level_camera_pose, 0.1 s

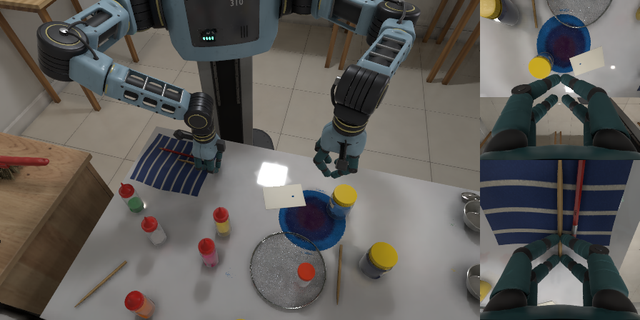R -113 719 512, 1 100 0, 30 0 95, 0, tips 19 -8 131, 19 8 131, -19 8 131, -19 -8 131. L 186 557 387, 0 100 0, -96 0 28, 0, tips 19 8 131, 19 -7 130, -19 -11 131, -19 11 131. Base. Camera 735, -3 80 59, 100 4 0
R472680378501600500530500595000t500500500i500500500m500500500r500500500 L547639347500600500404500528000t500500500i500500500m500500500r500500500 B500500500

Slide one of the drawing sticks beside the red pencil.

R469680379500600500530500595000t500501500i500498499m500499499 Li500501500
